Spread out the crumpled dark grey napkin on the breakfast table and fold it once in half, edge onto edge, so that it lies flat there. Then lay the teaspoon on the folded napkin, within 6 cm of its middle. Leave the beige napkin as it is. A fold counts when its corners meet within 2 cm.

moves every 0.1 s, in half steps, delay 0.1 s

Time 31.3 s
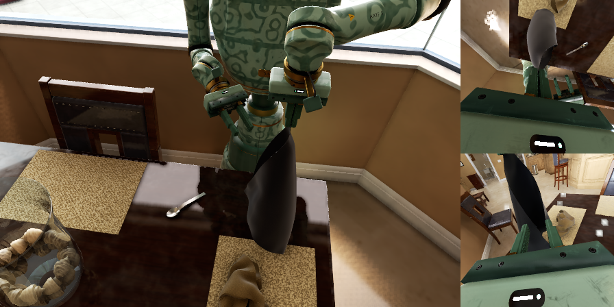C549 R513648398546525415412500452033e476658513 L535621376501600509401500515002e596564409

hold
hold
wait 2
R507530470498508501493
R512558441497514503489
R516562435499512503500 L502500499
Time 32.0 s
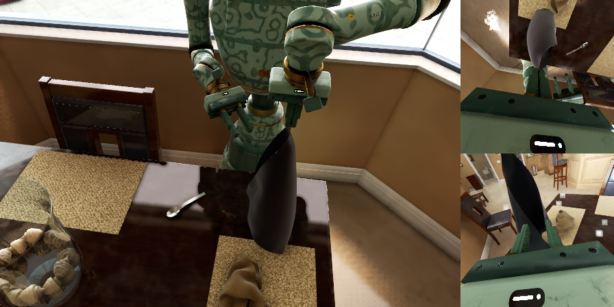C549 R513653394543524413410499456022e480658510 L535620377502600509401500515002e596564409

R517550439499510503500e514502455
R516536446e500502451
R516524452e496502451
R516518454500502500500e503500453
R517516456500502500497e509498457
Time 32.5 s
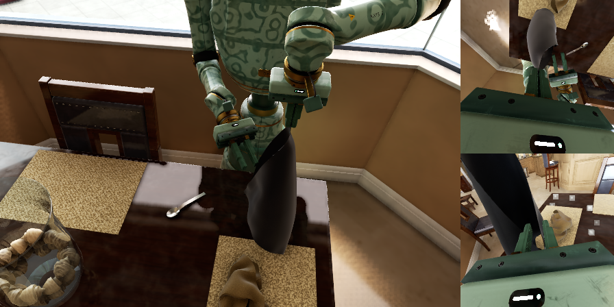C549 R518664378537524410408497461022e482659496 L535621376502600509401500515002e596564409

R516518465
R512522473
R504530486
R497540499501500502496
R492548509
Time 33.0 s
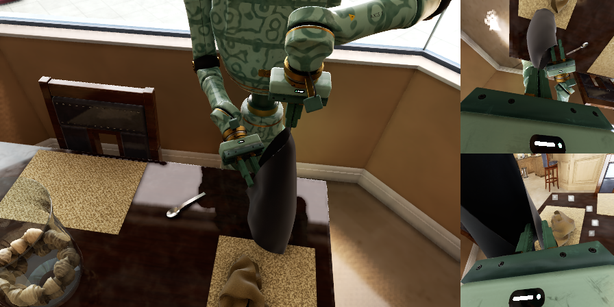C549 R521670371537524410408497462015e481658490 L535621376501600509401500515002e596564409

R491554516500500500500
R487556519
R483558518
R485554518
R489548516
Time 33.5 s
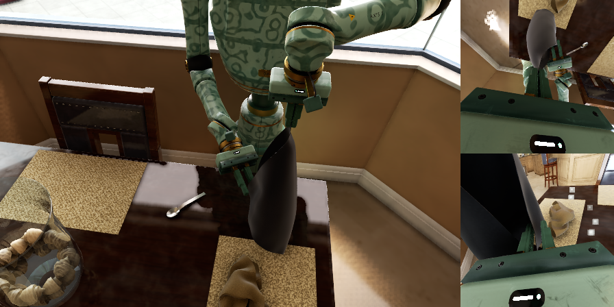C549 R518686375537524410408497462015e474659491 L535621376501600509401500515002e596564409

R492542513
R495536510
R496520506
hold
R500500500
